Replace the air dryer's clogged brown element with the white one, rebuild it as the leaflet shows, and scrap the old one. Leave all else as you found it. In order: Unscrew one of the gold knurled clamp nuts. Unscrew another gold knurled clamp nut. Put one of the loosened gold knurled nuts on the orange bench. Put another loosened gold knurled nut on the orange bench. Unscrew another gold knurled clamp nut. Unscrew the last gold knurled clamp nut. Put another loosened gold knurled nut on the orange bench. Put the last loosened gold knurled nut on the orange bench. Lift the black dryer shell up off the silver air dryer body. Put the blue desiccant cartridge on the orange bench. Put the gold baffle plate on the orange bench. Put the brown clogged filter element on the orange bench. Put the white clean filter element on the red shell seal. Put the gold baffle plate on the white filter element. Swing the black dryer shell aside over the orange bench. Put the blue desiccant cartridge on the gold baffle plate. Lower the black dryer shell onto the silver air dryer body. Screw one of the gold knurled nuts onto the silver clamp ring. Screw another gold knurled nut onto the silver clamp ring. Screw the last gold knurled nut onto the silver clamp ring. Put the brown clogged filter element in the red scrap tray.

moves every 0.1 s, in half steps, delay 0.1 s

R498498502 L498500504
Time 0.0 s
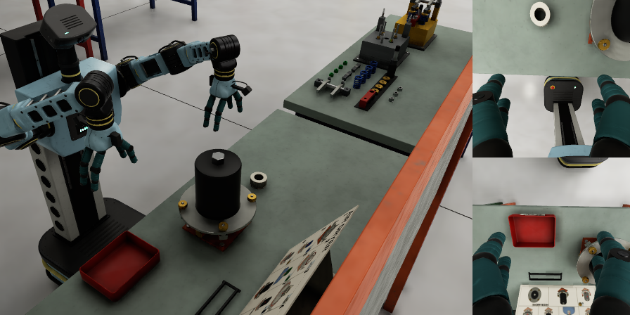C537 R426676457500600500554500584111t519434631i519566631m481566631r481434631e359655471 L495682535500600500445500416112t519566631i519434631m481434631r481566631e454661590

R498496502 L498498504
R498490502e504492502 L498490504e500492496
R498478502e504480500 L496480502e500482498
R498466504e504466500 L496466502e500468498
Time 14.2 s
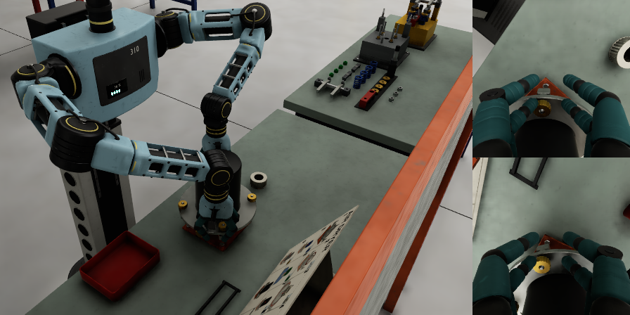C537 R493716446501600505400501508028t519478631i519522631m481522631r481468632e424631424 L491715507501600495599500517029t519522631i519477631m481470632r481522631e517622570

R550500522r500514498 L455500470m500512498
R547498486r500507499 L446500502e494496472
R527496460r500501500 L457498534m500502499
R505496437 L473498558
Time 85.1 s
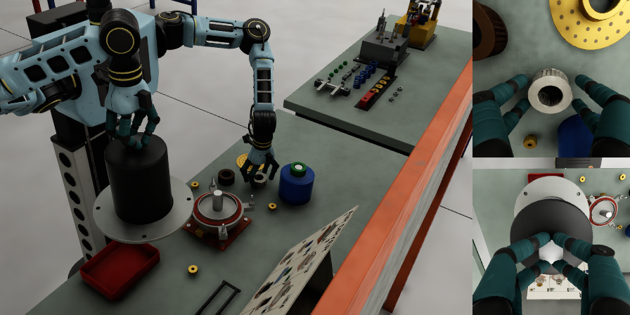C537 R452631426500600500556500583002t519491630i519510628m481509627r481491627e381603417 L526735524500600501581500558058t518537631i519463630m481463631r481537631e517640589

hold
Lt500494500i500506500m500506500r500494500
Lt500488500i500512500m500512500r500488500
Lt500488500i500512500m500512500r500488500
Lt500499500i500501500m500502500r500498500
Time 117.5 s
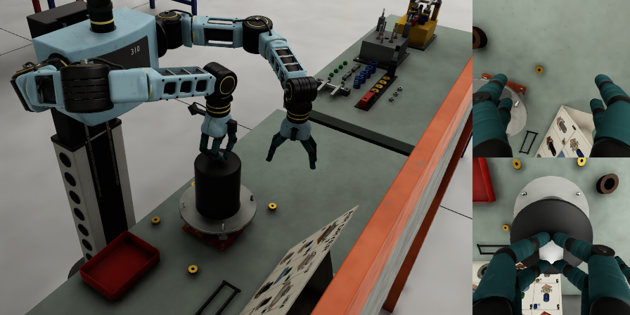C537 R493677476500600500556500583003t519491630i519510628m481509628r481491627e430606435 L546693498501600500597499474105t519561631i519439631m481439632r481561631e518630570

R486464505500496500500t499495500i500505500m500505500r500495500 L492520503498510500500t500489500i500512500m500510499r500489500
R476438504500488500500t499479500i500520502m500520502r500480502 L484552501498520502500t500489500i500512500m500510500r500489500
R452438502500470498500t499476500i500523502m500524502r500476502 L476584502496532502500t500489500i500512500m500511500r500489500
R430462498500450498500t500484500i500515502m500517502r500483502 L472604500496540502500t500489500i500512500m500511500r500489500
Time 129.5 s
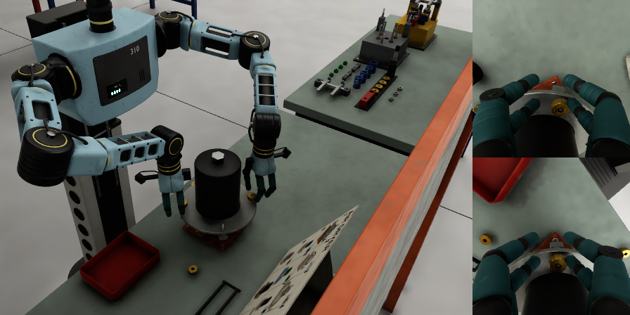C537 R465716468505600501481500598030t518477631i519523631m481529632r481477631e410634416 L520715486496600497544499410030t519523631i519477631m481477631r481531633e516640562

R510498551500502498500m500493499e544498522 L493500444r500489498
R478498546m500497500 L525498462r500494499
R454500526m500499500 L545498490r500498499
R436498503 L560496517r500501500
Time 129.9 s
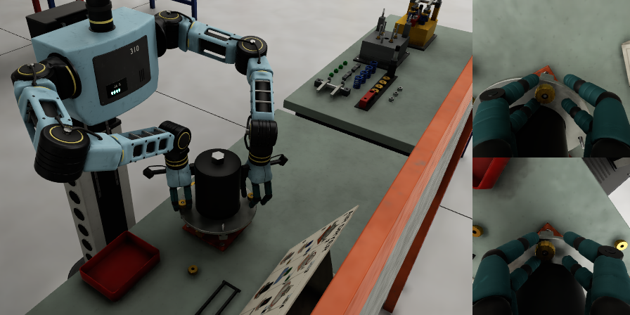C537 R467716474505600501482500598029t518477631i519523631m481523631r481477631e417634420 L519715478495600497543500410030t519523631i519477631m481477631r481522631e514641554

R425498490r500502500 L567496535
R443496467r500508499 L542498551m500509499
R476496448r500509499 L505500558m500510499
R520496454r500503500 L465500539m500503500
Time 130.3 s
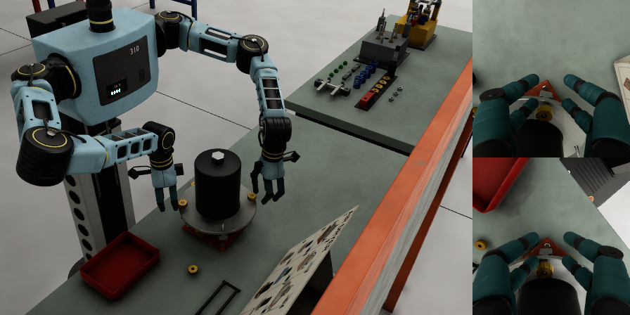C537 R458715471506600501482500598029t518477631i519523631m481523631r481476631e410634416 L527715484495600497543499410030t519523631i519477631m481476631r481523631e515641557

R550498478 L443500511
R566500501 L435500485m500499500
R565502515 L440500473
R547500534 L462500455r500493499
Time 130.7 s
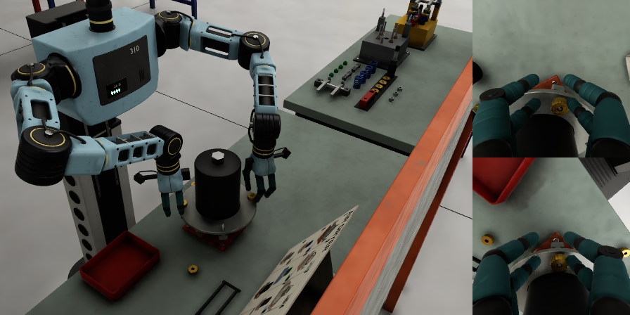C537 R464715468505600501482500598029t518477631i519523631m481530632r481477631e409633416 L520715485496600497544499410030t519523631i519477631m481478631r481531632e516640561

R516500553m500491498e546502522 L493500444r500490498
R480500548m500496499e525498514 L523498460
R456500528m500499500 L543498490r500498500
R434500505 L560498517r500501500
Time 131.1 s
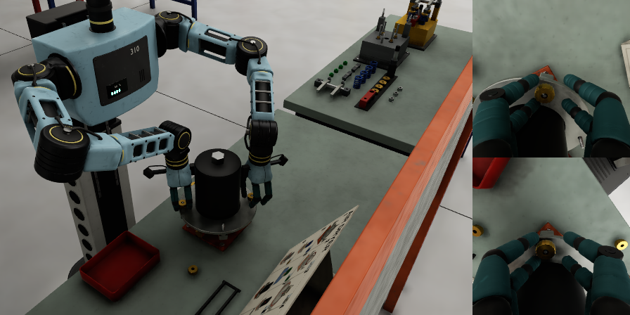C537 R467716474505600501482500598029t518477631i519523631m481522631r481477631e417634420 L519715478495600498543500410030t519523631i519477631m481477631r481522631e514641554

R425500490 L569496536
R441502469r500508498 L546496552m500509499r500501500
R476500450r500509498 L509498559m500510498
R518500456r500503499 L467500539m500504499
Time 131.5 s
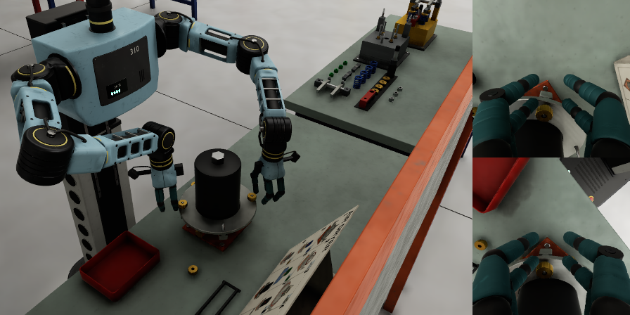C537 R458716471506600501482500598029t518477631i519523631m481523631r481476631e410633416 L528715484495600497543500410030t519523631i519477631m481476632r481523631e515641557

R549500480 L441500509m500501500
R564500501r500499500 L432500484m500499500
R565498513 L437502471
R547496532m500495499 L460502457r500494499
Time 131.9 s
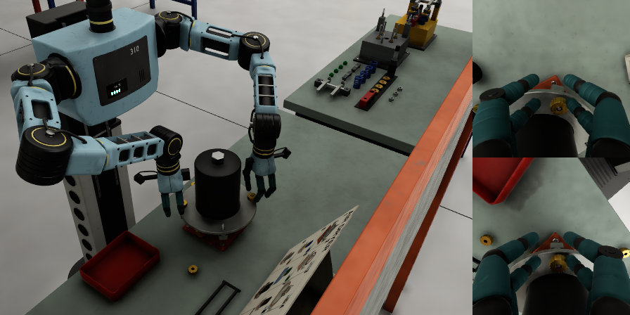C537 R464716468505600501482500598029t518477631i519523631m481529632r481477631e410633416 L520715485496600497544499410030t519523631i519477631m481478631r481530632e516640562

R518496551m500492498e546498522 L494502448r500491499
R482496548m500496499 L525498464r500496499
R456498528m500499500 L545498490r500499500
R434498505 L560496517
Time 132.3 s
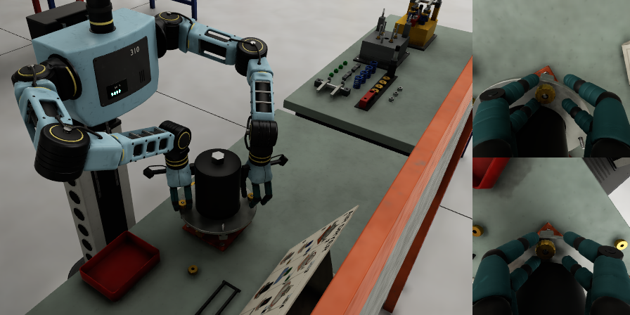C537 R467716474505600501482500598029t518477631i519523631m481522631r481477631e417633420 L519715479495600498543500410030t519523631i519477631m481477631r481523631e514642554

R425500490m500501500r500502500 L565496535
R441500469r500509499 L542498551m500509499
R476500448r500510499 L505498560m500510499e516488553
R520500456r500504500 L465498539m500503500
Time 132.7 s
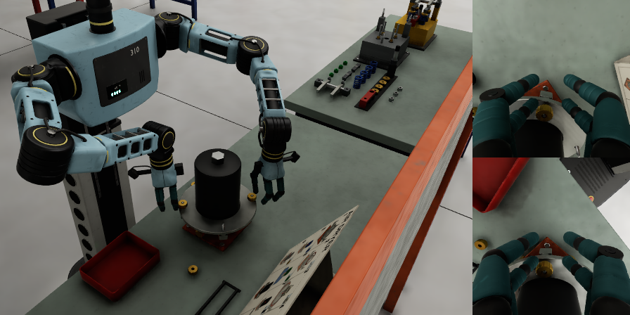C537 R458715472506600501482500598029t518477631i519523631m481523631r481476631e410633416 L528715484495600497543499410030t519523631i519477631m481476631r481523631e515642557

R552500478r500501500 L441498509
R568502500r500499500 L432500484m500499500
R567502512 L437500471
R547502532m500494499 L460500455r500493499
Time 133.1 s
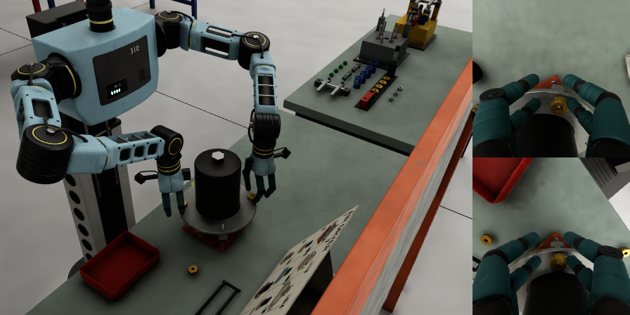C537 R465716468505600501482500598029t518477631i519523631m481530632r481478631e410633416 L520715485496600497544499410030t519523631i519477631m481478631r481531632e516640562

R514500551m500492499 L492498447r500490499
R480498548m500496500 L525496462r500495499
R454498528m500499500 L543498490r500499500
R432498506 L560498517
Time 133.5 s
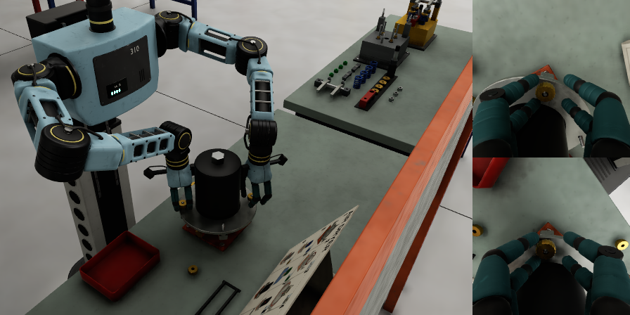C537 R467716474505600501482500598029t518477631i519523631m481522631r481477631e417634420 L519715478495600498543500410030t519523631i519477631m481477631r481522631e514641554

R423498490e448490474 L565498535r500501500
R441500469r500508499 L544496551m500508499
R476500450r500510498 L507496560m500510498
R518502456r500503499 L467498541m500504499
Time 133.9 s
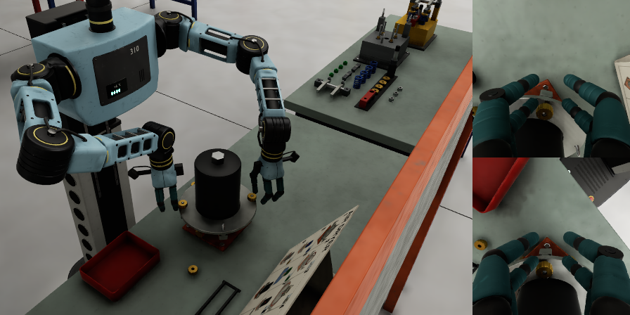C537 R458716472506600501482500598029t518477631i519523631m481523631r481475632e410633416 L527715484495600497543500410030t519523631i519477631m481476631r481523631e515641557

R550502476 L443500511m500501500
R566500499r500499500 L435500485m500499500
R567500512 L437500471
R549498532 L458502455r500493499
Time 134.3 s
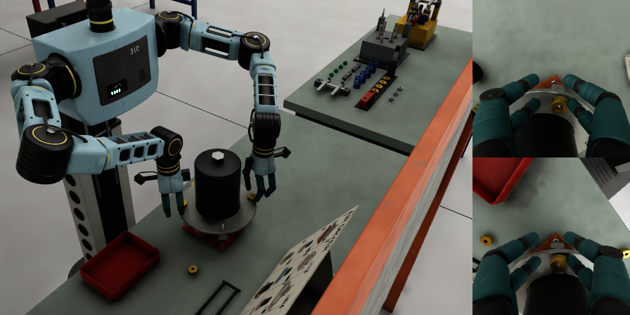C537 R464716468505600501482500598029t518477631i519523631m481530632r481477631e410633416 L520714485496600496544499410030t519523631i519477631m481478631r481531632e516640562

R516498553m500491499 L490502449r500490498
R480498548m500496499 L523500464r500495499
R454498526m500499500e492492495 L546500492r500499500
R434498503e464494483 L562500517
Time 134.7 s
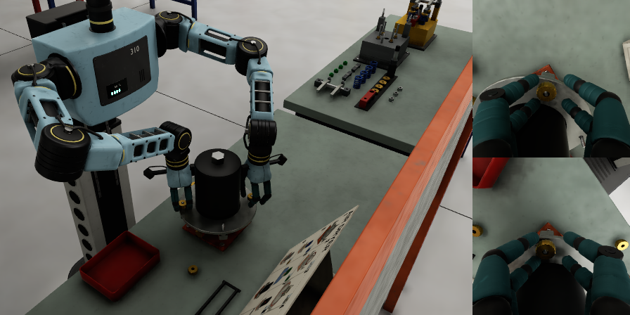C537 R467716474505600501482500598029t518477631i519523631m481522631r481477631e417634420 L519715479495600498543500410030t519523631i519477631m481477631r481522631e514641555

R425498488e448490474 L565500535
R439498467r500507499 L544500551m500507499
R474498448r500509499 L507500560m500508499
R518498456r500503500 L469500541m500503500
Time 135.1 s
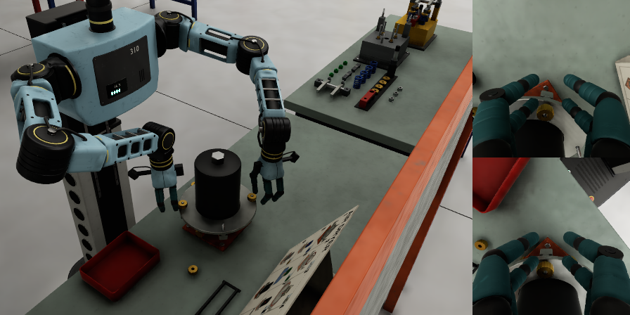C537 R457716471506600501482500598029t518477631i519523631m481523631r481475631e411632416 L527715484495600497543500410030t519523631i519477631m481476631r481523631e515642557

R549498480 L447498510m500501500
R546498498 L453498494
R530498503 L469500491m500499500
hold
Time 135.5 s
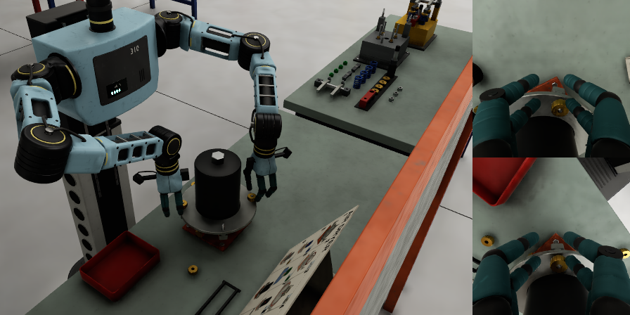C537 R463716468505600501482500598029t518477631i519523631m481529632r481477631e410632416 L522715486496600497544499410030t519523631i519477631m481478631r481530632e516641562

Rm500492499 Lr500491498
Rm500490498 Lr500489498
Rm500488498 Lr500487498
Rm500487497 Lr500485497
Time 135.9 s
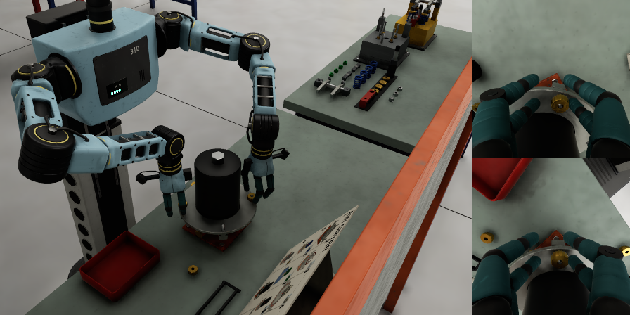C537 R464716468505600501482500598029t518477631i519523631m481531632r481477631e411632417 L520715486496600497544499410030t519523631i519477631m481477631r481531632e516641561

R502498500m500485497 L492500503r500484497
R520500502m500484496 L476498496r500482496
R535500509m500483496 L463498485r500481496
R531498532m500482495 L475498464r500480495
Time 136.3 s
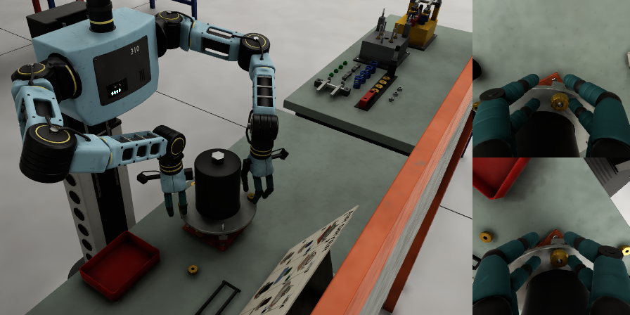C537 R465716468505600501481500598029t518477631i519523631m481529632r481477631e411632417 L519715485496600497544499410030t519523631i519477631m481477631r481531632e516641561

R510498551m500483496 L500498450r500480495
R480498546m500489497 L529496463
R456500526m500504502 L545496490r500501500
R436500505m500509503e468492483 L560496517r500509503
